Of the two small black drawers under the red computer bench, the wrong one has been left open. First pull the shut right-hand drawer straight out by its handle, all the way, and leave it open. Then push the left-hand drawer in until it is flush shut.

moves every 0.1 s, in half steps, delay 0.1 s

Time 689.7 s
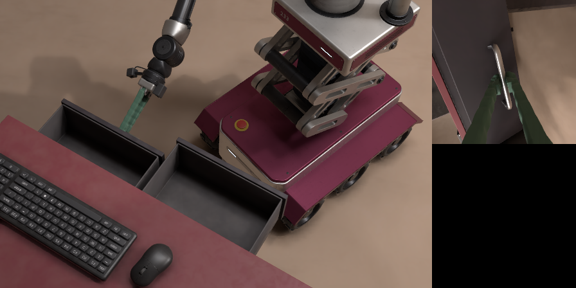C559 R443909499452542423522591536005e512843621

R519500521
R517500519
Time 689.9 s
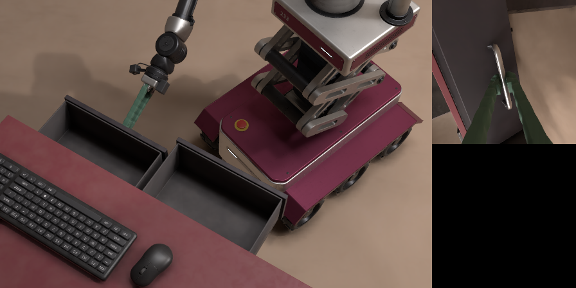C559 R445909502452542423522591536005e513843624

R515500515
R513500511
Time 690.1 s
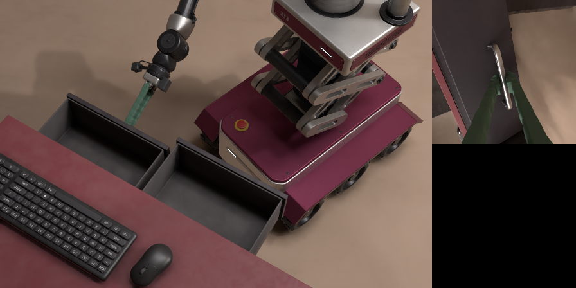C559 R447909504452542423522591536005e515843627

R510500507
hold
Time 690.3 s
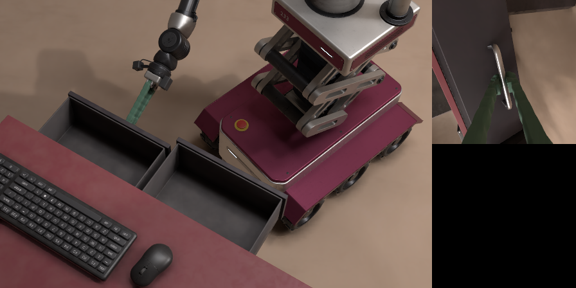C559 R447909505452542423522591536005e516843628

hold
R506500500
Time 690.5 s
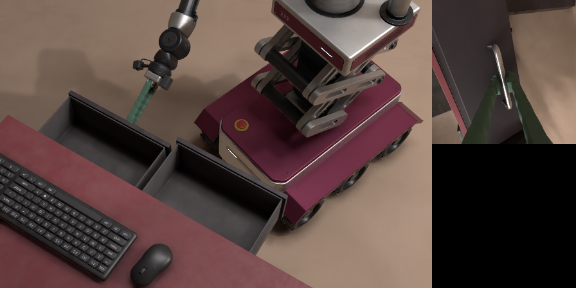C559 R447909505452542423522591536005e516843628

hold
hold
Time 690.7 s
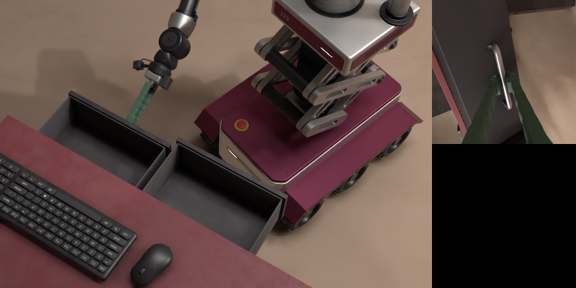C559 R447909505452542423522591536005e516843628

R508500503
R510500507
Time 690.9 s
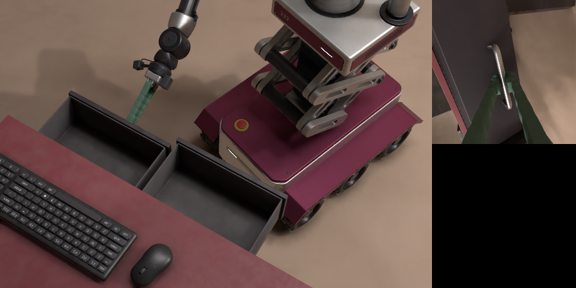C559 R447909505452542423522591536005e516843628

R511500509
R511500509
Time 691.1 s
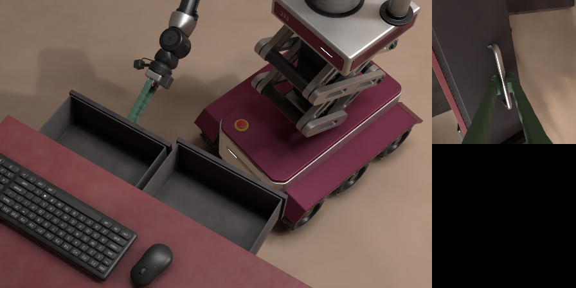C559 R448909506452542423522591536005e516843629

R511500509
R511500509
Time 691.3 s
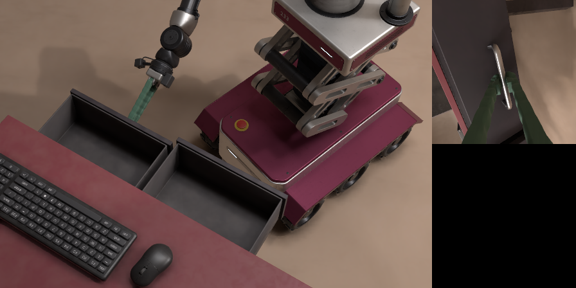C559 R448909507452542423522591536005e517843630

R511500511
R511500511
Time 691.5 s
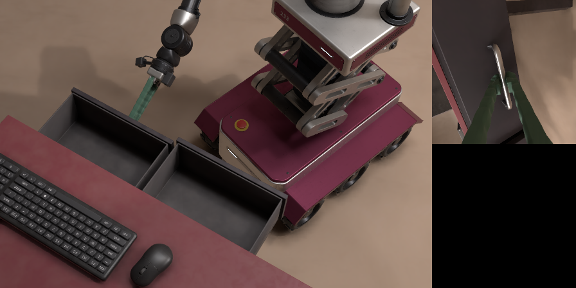C559 R449909508452542423522591536005e518843631

R511500511
R511500509
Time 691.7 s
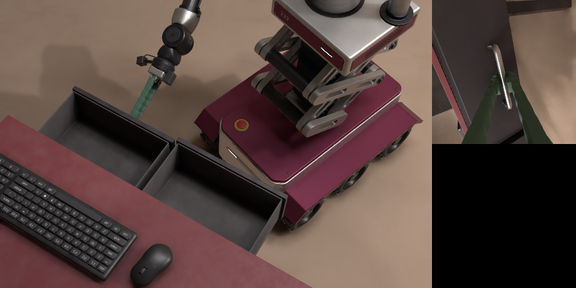C559 R450909509452542423522591536005e518843632

R511500509
R511500511
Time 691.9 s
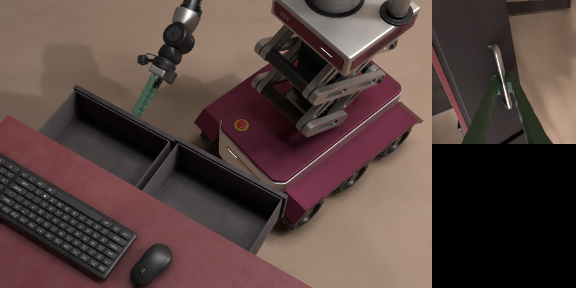C559 R450909510452542423522591536005e519843633

R511500511
R511500511
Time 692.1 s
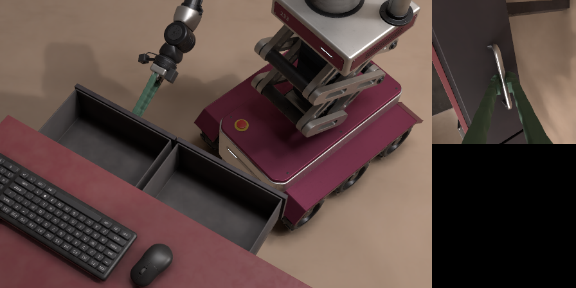C559 R451909511452542423522591536005e520843634

R511500509
R511500509
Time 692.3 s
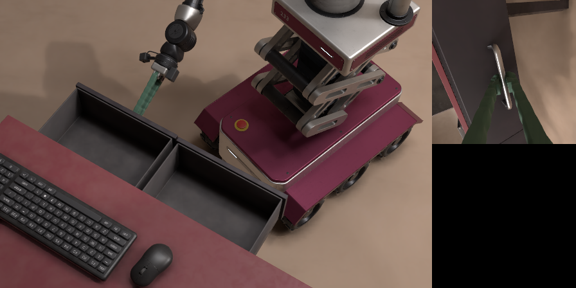C559 R452909512452542423522591536005e521843635

R511500511
R511500511
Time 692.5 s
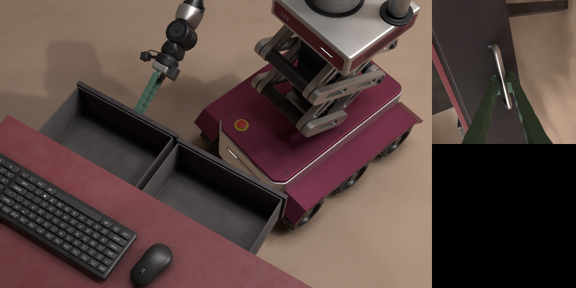C559 R452909513452542423522591536005e522843636

R511500511
R511500509
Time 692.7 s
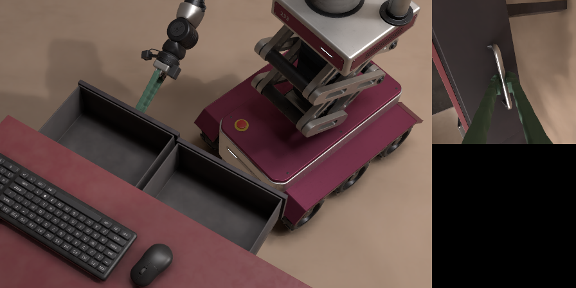C559 R453909515452542423522591536005e523843637

R511500509
R511500511
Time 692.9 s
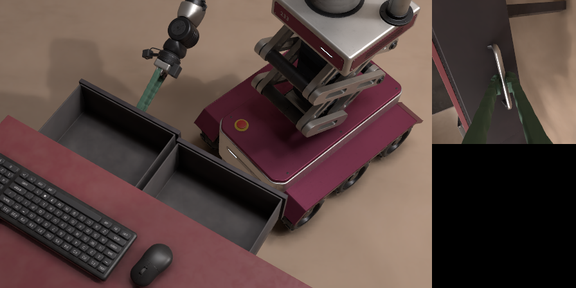C559 R454909516452542423522591536005e524843638

R511500511
R511500511
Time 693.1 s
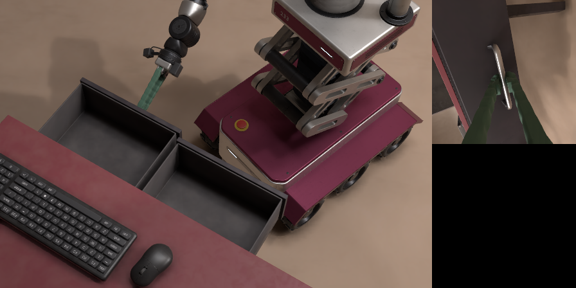C559 R454909517452542423522591536005e524843638

R511500509
R511500511
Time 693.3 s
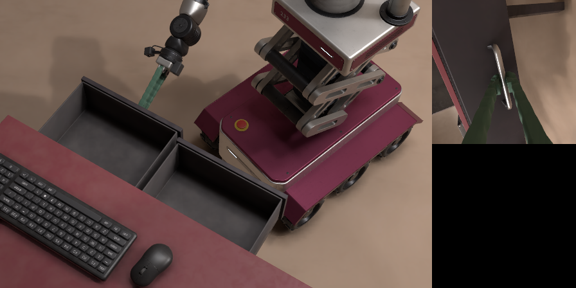C559 R455909518452542423522591536005e525843639

R511500511
R511500511
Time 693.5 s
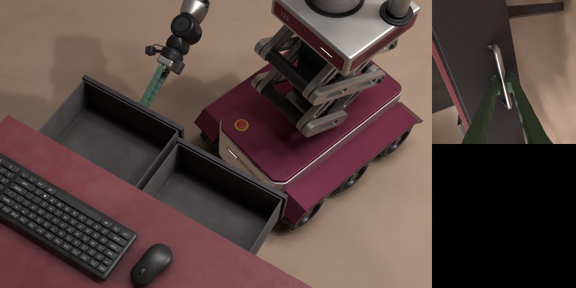C559 R455909519452542423522591536005e526843640

R511500509
R511500509
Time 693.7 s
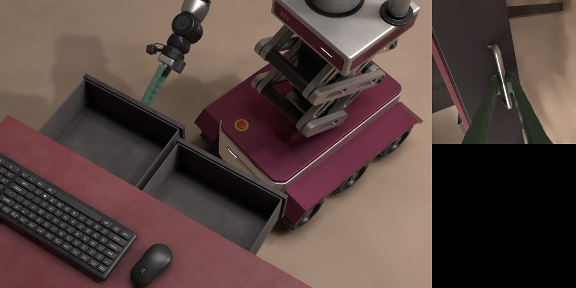C559 R456909520452542423522591536005e527843641

R511500511
R511500511
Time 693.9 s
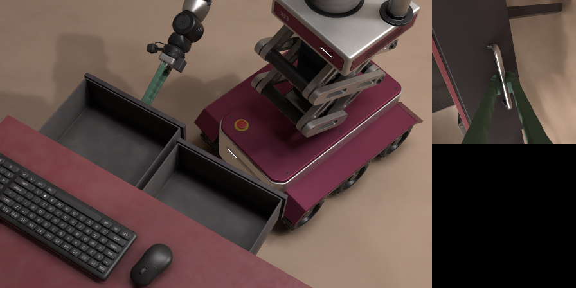C559 R457909521452542423522591536005e528843642

R511500511
R511500509
